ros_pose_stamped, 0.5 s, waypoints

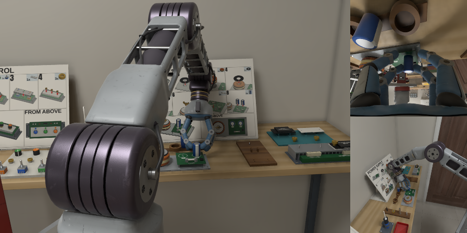R 864 152 43, -50 -21 -84, 39 -92 -1, 40, tips 18 -28 147, 18 28 147, -18 16 145, -18 -17 145. Base. Camera -15 -300 476, 81 49 -32, 51 -86 -2
pose: {position: {x: 0.8636, y: 0.1524, z: 0.0429}, orientation: {x: 0.940, y: 0.191, z: -0.277, w: 0.053}}
gripper: {position: 0.0397}
thumb: {thumb_x: 0.0184, thumb_y: -0.0280, thumb_z: 0.1470}
index: {index_x: 0.0184, index_y: 0.0276, index_z: 0.1470}
middle: {middle_x: -0.0184, middle_y: 0.0161, middle_z: 0.1452}
ring: {ring_x: -0.0184, ring_y: -0.0173, ring_z: 0.1451}
base: {forward: 0.0000, left: 0.0000, turn_left: 0.000}

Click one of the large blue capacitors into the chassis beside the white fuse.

pose: {position: {x: 0.8637, y: 0.1523, z: 0.0442}, orientation: {x: 0.940, y: 0.191, z: -0.277, w: 0.053}}
gripper: {position: 0.0399}
thumb: {thumb_x: 0.0184, thumb_y: -0.0282, thumb_z: 0.1470}
index: {index_x: 0.0184, index_y: 0.0279, index_z: 0.1471}
middle: {middle_x: -0.0184, middle_y: -0.0165, middle_z: 0.1268}
ring: {ring_x: -0.0184, ring_y: 0.0159, ring_z: 0.1268}
base: {forward: -0.0002, left: -0.0001, turn_left: 0.000}
